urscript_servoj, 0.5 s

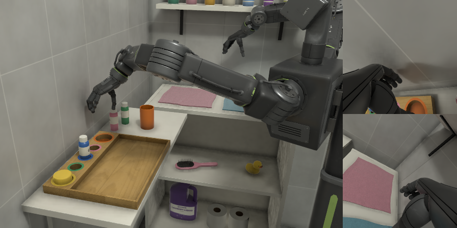R joints -3 130 10 113 110 -48 33, 482 -333 234, 0 0 -100, 100 0 0, 81, tips 13 -10 103, 18 89 104, 3 90 105, -11 90 102, -24 88 86. L joints 121 41 -129 83 75 -79 98, 621 347 128, 3 3 -100, -53 -85 -4, 59, tips 13 -3 105, 18 -75 106, 3 -75 105, -11 -76 102, -23 -77 91. Torso joints 643. Base. Camera -192 1007 538, 56 -73 -39, -79 -62 2
servoj([-0.0474, 2.2651, 0.1785, 1.9682, 1.9153, -0.8322, 0.5765]) # right
rq_move(0) # right
set_thumb([0.013, -0.010, 0.103]) # right
set_index([0.018, 0.089, 0.104]) # right
set_middle([0.003, 0.090, 0.105]) # right
set_ring([-0.011, 0.090, 0.102]) # right
set_little([-0.024, 0.088, 0.086]) # right
servoj([2.1098, 0.7109, -2.2452, 1.4463, 1.3107, -1.3753, 1.7139]) # left
rq_move(68) # left
set_thumb([0.013, -0.003, 0.105]) # left
set_index([0.018, -0.075, 0.106]) # left
set_middle([0.003, -0.075, 0.105]) # left
set_ring([-0.011, -0.076, 0.102]) # left
set_little([-0.023, -0.077, 0.091]) # left
set_torso([0.643])
set_base([0.000, 0.000, 0.0000])

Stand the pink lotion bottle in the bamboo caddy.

servoj([-0.0447, 2.2641, 0.1778, 1.9700, 1.9159, -0.8328, 0.5768]) # right
servoj([2.0362, 0.3143, -2.3833, 1.0506, 1.6542, -1.4064, 1.8142]) # left
